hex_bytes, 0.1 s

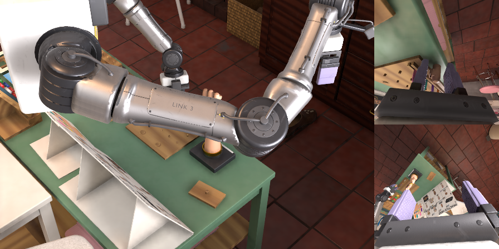R 290 790 1013, 0 100 0, 14 0 -99, 94. L -60 1327 1503, 5 96 -26, 98 0 19, 34. Camera 1350, -1 69 72, 100 2 0

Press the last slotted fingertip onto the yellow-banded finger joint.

800800800800800800000800800800800800800FFF
